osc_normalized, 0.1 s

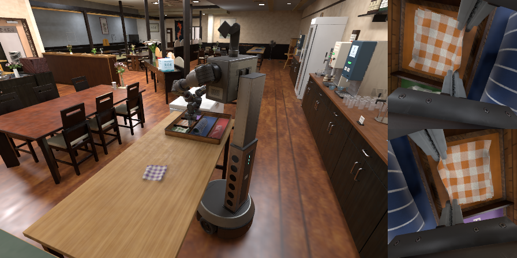R 533 -122 34, 10 18 -98, 90 40 16, 3. L 490 -24 33, 19 -5 -98, -90 -40 -16, 3. Base. Camera -712 1170 841, 62 -64 -45, -72 -69 0

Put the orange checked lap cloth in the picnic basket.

[0.000, 0.000, 0.000, -0.007, 0.005, 0.000, 0.87, 0.000, 0.000, 0.000, -0.001, 0.007, 0.000, 0.86, 0.000, 0.000, 0.000]
